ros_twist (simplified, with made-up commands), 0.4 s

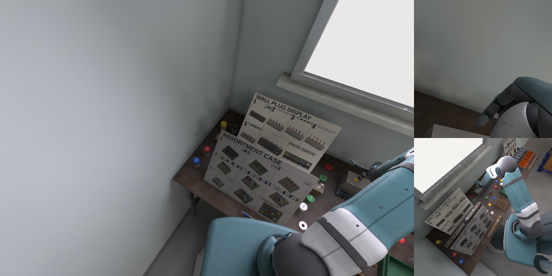R 506 -438 122, 12 -8 -99, 66 -74 14, 18, tips 15 24 124, 15 69 125, 6 43 74. Base. Camera 11 188 910, 56 12 -82, 21 -98 0

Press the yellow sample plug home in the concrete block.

twist: {linear: {x: 0.005, y: -0.003, z: -0.047}, angular: {x: -0.07, y: 0.03, z: 0.06}}
gripper: {position: 0.017}
thumb: {thumb_x: 0.000, thumb_y: 0.000, thumb_z: 0.000}
index: {index_x: 0.000, index_y: 0.000, index_z: 0.000}
middle: {middle_x: 0.000, middle_y: 0.000, middle_z: 0.000}
cmd_vel: {linear: {x: 0.000, y: 0.000}, angular: {z: 0.000}}
